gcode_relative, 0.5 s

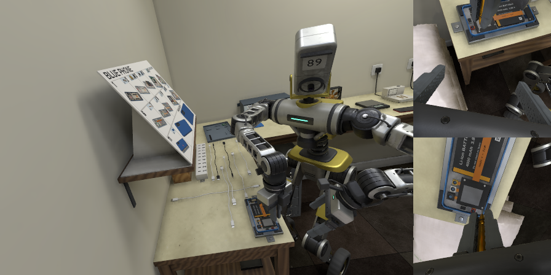R 472 118 61, 0 0 -100, -99 12 0, 9. L 409 213 67, 25 -56 -79, -92 -40 0, 107. Base. Camera 899 425 612, -51 -75 -41, -77 62 -17

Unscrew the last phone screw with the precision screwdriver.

T1 G91 G1 X0.0 Y0.0 Z-4.2 A0.0 B0.0 C-0.3 S0.0
